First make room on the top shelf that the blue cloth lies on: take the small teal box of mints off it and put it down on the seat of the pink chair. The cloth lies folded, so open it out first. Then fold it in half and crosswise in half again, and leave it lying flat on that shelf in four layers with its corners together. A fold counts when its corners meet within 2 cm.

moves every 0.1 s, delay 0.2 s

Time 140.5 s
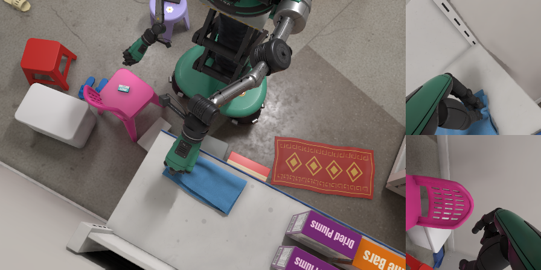C573 R421901466423561518477500403034t515513625i515580626m507543574r490540566l479539560e468816547 L488756307496600493551508585000t515463626i525450626m507449626r490459558l479459552e558747383

L499494500499500501500i492519491
L500498500499500500500t505459479m497519488r500499499
L501501500
Li492519491r500498499
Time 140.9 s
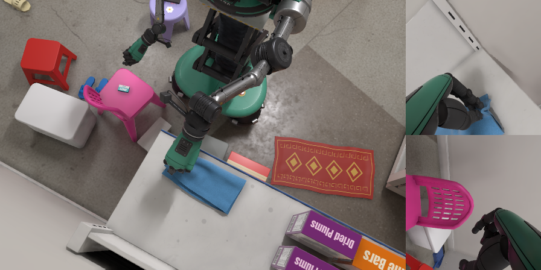C573 R421901466423561518477500403034t515513625i515580626m507543574r490540566l479539560e468816547 L487752306494599490552512585000t515463626i526450626m507449626r490458557l478458551e558745383

hold
hold
hold
hold
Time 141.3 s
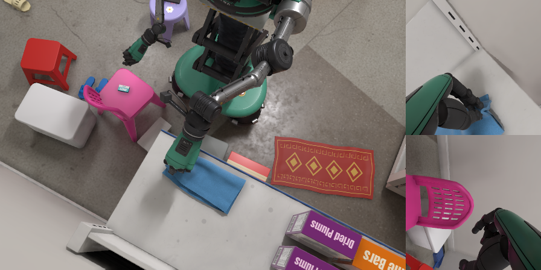C573 R421901466423561518477500403034t515513625i515580626m507543574r490540566l479539560e468816547 L488752306494599490552512585000t515462626i525449626m506449626r490457556l478458551e558746383

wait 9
L502499502497500502500
L505500507494500504500
L508502508493500505500
L506502508494500504500
L503500505496500502500
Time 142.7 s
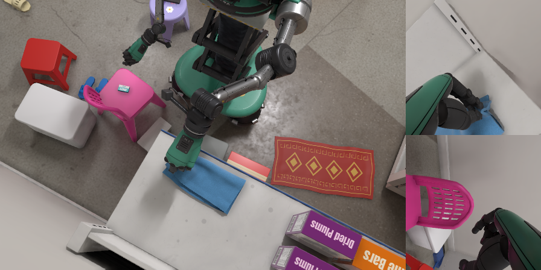C573 R421901466423561518477500403034t515513625i515580626m507543574r490540566l479539560e468816547 L488752307491599485551517584000t515462625i525449626m506449626r490457556l478458551e564751380

L500500503499500501500
hold
hold
hold
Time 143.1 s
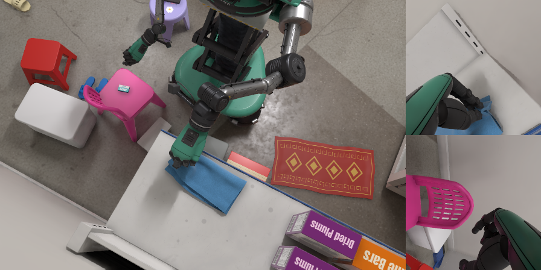C573 R421901466423561518477500403034t515513625i515580626m507543574r490540566l479539560e468816547 L490752309487597479550525583000t515462625i525449626m506449626r490457556l478458551e570756377

hold
hold
Lt504466484i495516493m499515491r500501501l500500501
Lt502484493i498502498m500503495r500502503l501501504
Lt501502498i500492499m501491498r500504506l501502507
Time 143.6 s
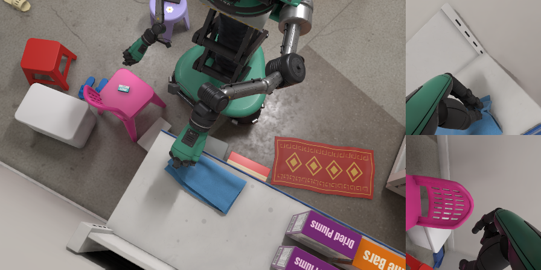C573 R421901466423561518477500403034t515513625i515580626m507543574r490540566l479539560e468816547 L490753309487597480550524583000t515462625i525449626m506449626r490457556l478458551e570756377

Lt502507499i502489499m501489499r500502505l501502507
Lt501509500i501489499m500490500r500501504
Lt501509500r500500502l500501502
Lt500503500i500498500m500498500r500500502
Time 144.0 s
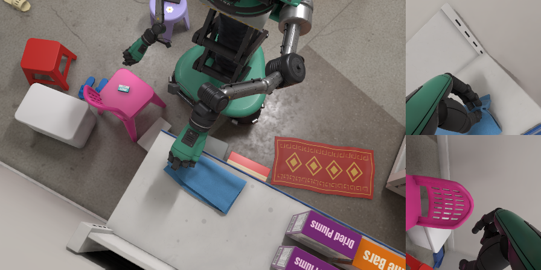C573 R421901466423561518477500403034t515513625i515580626m507543574r490540566l479539560e468816547 L490753309487597480550524583006t515463624i523442625m506442624r490460561l479460557e570756377

Li500501500m500501500r500500502
Lt500498500i500502500r500500502
Lr500500502
hold
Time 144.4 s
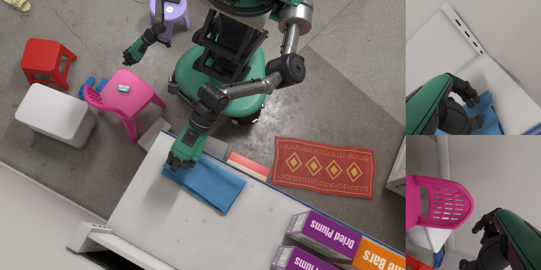C573 R421901466423561518477500403034t515513625i515580626m507543574r490540566l479539560e468816547 L490753309487597480550524583018t515470624i524436625m506437625r490460565l479461559e570756377

hold
L500495500
L500490499501500499500
L500490499504501497500
L499494499507501496500
L498498499507501495500
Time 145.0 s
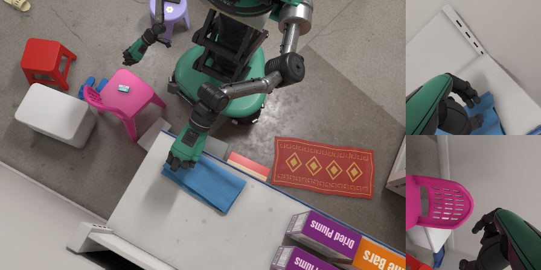C573 R421901466423561518477500403034t515513625i515580626m507543574r490540566l479539560e468816547 L490751309488597480551523583017t515469624i524437625m506437625r490460566l479461559e569755378

L498499499506501496500
hold
L501499500501500499500
hold
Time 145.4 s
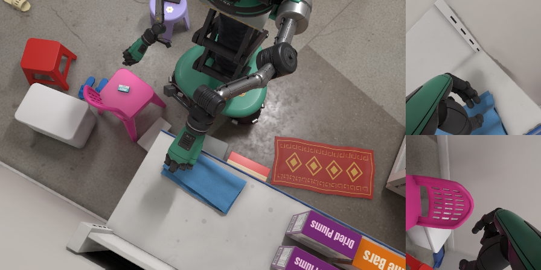C573 R421901466423561518477500403034t515513625i515580626m507543574r490540566l479539560e468816547 L489750309494599490553512584017t515469624i524437625m506437625r490460566l479461559e561747381

hold
L496505499503501499500
L493510499505503497500
L493510500504503497500
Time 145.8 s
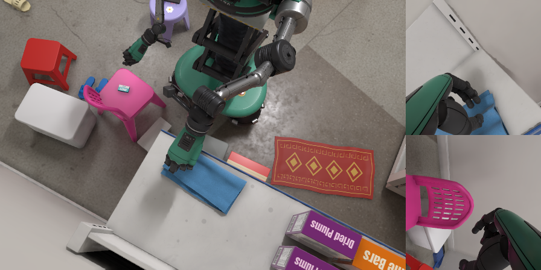C573 R421901466423561518477500403034t515513625i515580626m507543574r490540566l479539560e468816547 L489749309495599491553510584017t515469624i524437625m506437625r490460566l479461559e561746382

L496509501502501498500
L499509500
L500509499
hold
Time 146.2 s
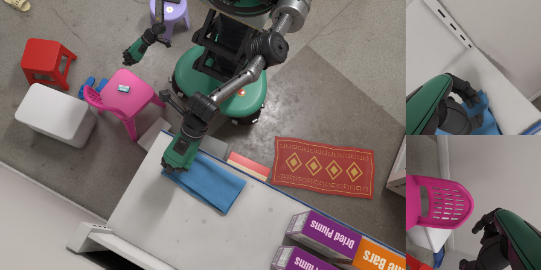C573 R421901466423561518477500403034t515513625i515580626m507543574r490540566l479539560e468816547 L487754309498600497556504583017t515469624i524437625m506437625r490460566l479461559e554742386

L500502500
L500499501
Lt500496499i500502499m500502499r500499499
Lt501490497i499505499m500505498r500500497l500499498
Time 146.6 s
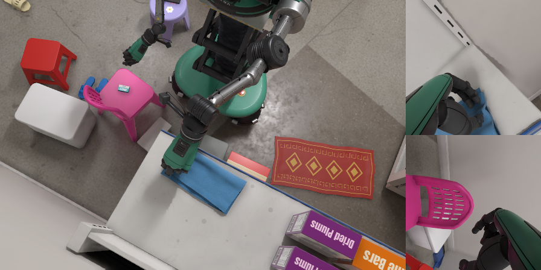C573 R421901466423561518477500403034t515513625i515580626m507543574r490540566l479539560e468816547 L487756309498600497556503583017t515469624i524437625m506437625r490460566l479461559e555744385

Lt502480493i498510497m500510496l501500497
Lt503472487i498514495m499513494r500500497l501499497
Lt499508503i501497501m500498502r500500503l500500502
Lt499509503r500500503
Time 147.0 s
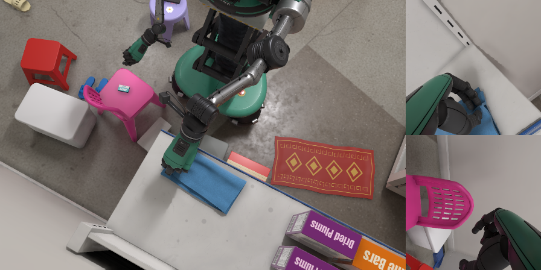C573 R421901466423561518477500403034t515513625i515580626m507543574r490540566l479539560e468816547 L487756309498600497556503583003t516460621i523442624m506442623r490460564l479461558e555745385

Lt500496499i499503499m500502500r500500501l500500501
Lt502478491i498511496m500511495r500500497l500500497
Lt504470486i497515495m499515493l501500497
Lt503476488i498513495r500500497l501499498
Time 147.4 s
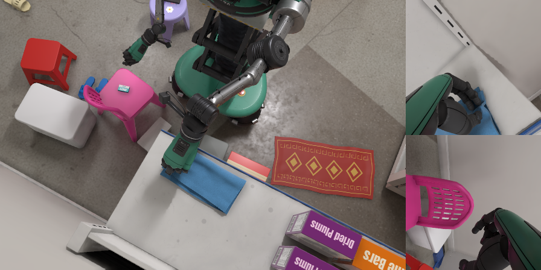C573 R421901466423561518477500403034t515513625i515580626m507543574r490540566l479539560e468816547 L487756309498600497556503583007t515463623i524440624m506442624r490460565l478461559e555745385

Lt503476488r500500497l501499498
Lt504475487i498514495m500512494l500500498
Lm500512494r500500497l500500498
Li498515494r500499497l500500498
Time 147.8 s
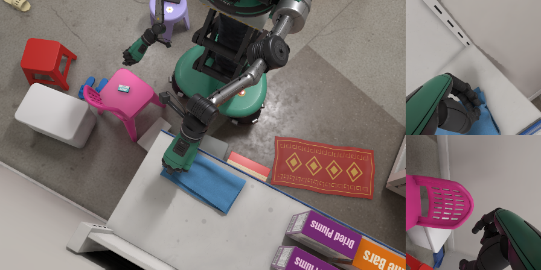C573 R421901466423561518477500403034t515513625i515580626m507543574r490540566l479539560e468816547 L487756309498600497556503583000t515457622i523443624m505446623r490460561l479460556e555745385

L500499500t504474486m500513493l500499498
L500496500497500502500r500499498l500499498
L501492500493500505500t504473486i498515494r500499498
L502491500492499506500m498513493l500499499
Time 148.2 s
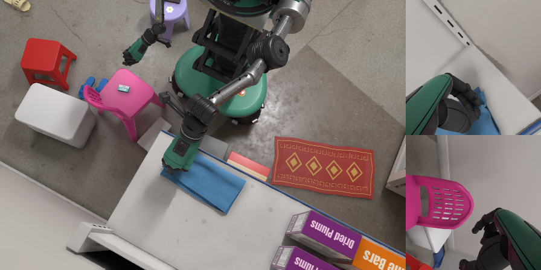C573 R421901466423561518477500403034t515513625i515580626m507543574r490540566l479539560e468816547 L487756309498600497556503583000t516457622i523444624m505447623r490459558l479460553e555744385

L502492500493499505500r499499499l500499499
L500495501i496515494m499514493r499498499
L499498501499500501500m503511494
Lt502473486
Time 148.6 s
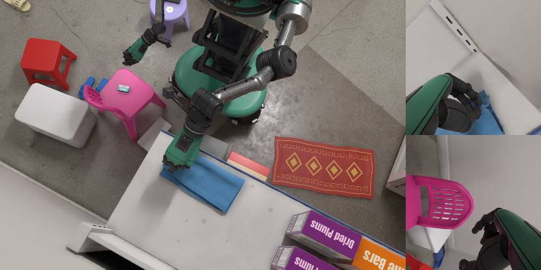C573 R421901466423561518477500403034t515513625i515580626m507543574r490540566l479539560e468816547 L487753308491599487554516582000t517457622i525444625m502449623r490459556l478458551e563751380

Li496516493
Lt501472486i495517493m498512494
Lm497512493
Lt500472485m497513493
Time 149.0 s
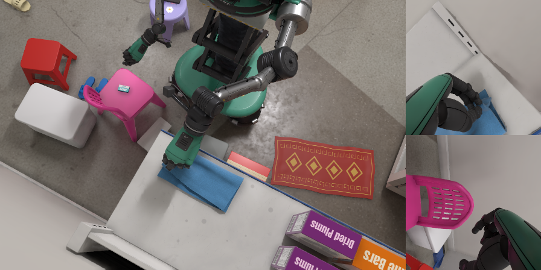C573 R421901466423561518477500403034t515513625i515580626m507543574r490540566l479539560e468816547 L487752308490598486554517582000t519457622i526443625m508449623r490457556l478458551e564752380

Lt500471485i496519492
hold
Lm501513493
Lt501472484
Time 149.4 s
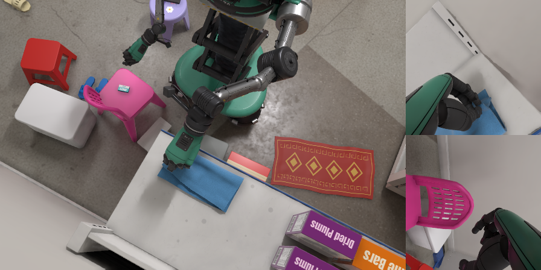C573 R421901466423561518477500403034t515513625i515580626m507543574r490540566l479539560e468816547 L487752308490599486554517582000t518456623i523443626m503450623r490457556l478458551e563751380

hold
L501499500498500501500
L501499501494499503500
L501500502491499506500e523518492
